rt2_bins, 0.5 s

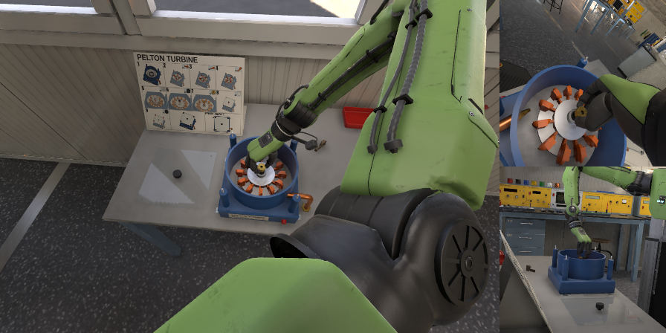R 372 -293 138, 2 -6 -100, 34 94 -5, 17, tips 15 30 124, 24 62 125, 6 63 126, -10 41 58. Base. Head -37 57. Camera 105 -42 708, 43 -33 -84, -61 -80 0

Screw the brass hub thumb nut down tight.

0 129 128 126 141 134 63 249 128 126 130 128 129 129 128 129 129 128 129 127 128 128 128 128 128
